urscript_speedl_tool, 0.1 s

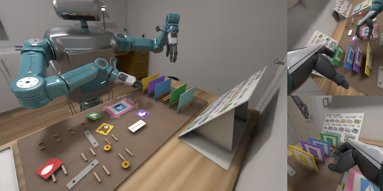R -21 337 650, 48 74 48, 78 -12 -61, 24, tips 15 27 124, 21 66 125, 4 66 125. L 165 200 790, 0 100 0, -9 0 100, 96, tips 15 12 123, 21 -106 124, 4 -106 125. Base. Camera 1230, 2 52 86, 100 -4 0

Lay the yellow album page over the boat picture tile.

speedl(in_tool([0.078, -0.042, 0.010, -0.12, 0.71, 0.32]), a=5) # right
rq_move(191) # right
set_thumb([0.000, 0.000, 0.000]) # right
set_index([0.000, 0.000, 0.000]) # right
set_middle([0.000, 0.000, 0.000]) # right
speedl(in_tool([0.000, 0.000, 0.000, 0.00, 0.00, 0.00]), a=5) # left
rq_move(0) # left
set_thumb([0.000, 0.000, 0.000]) # left
set_index([0.000, 0.000, 0.000]) # left
set_middle([0.000, 0.000, 0.000]) # left
set_base([0.000, 0.000, 0.00])
